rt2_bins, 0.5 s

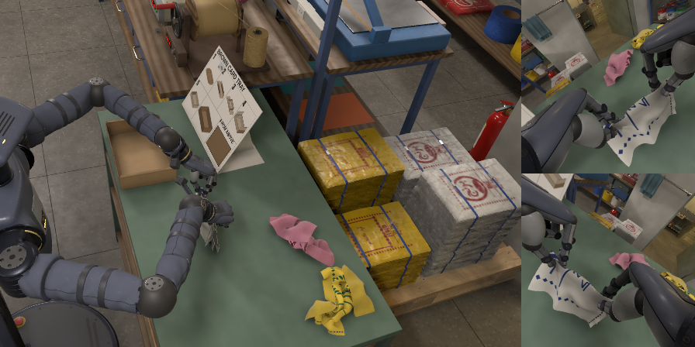R 603 -68 973, -2 22 -98, 98 20 3, 0, tips 17 35 125, 21 51 126, 8 50 125, -10 42 56, -22 41 51. L 605 54 975, -2 -22 -98, -98 21 -3, 1, tips 15 -36 124, 26 -50 126, 6 -54 126, -10 -43 56, -22 -42 51. Base. Camera 226 -1037 2270, 33 62 -72, 93 -36 11

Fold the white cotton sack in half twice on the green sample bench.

0 85 128 110 128 144 128 255 128 128 128 128 128 128 128 128 128 128 128 128 128 128 128 85 128 110 128 144 128 255 128 128 128 128 128 128 128 128 128 128 128 128 128 128 128 128 128 128
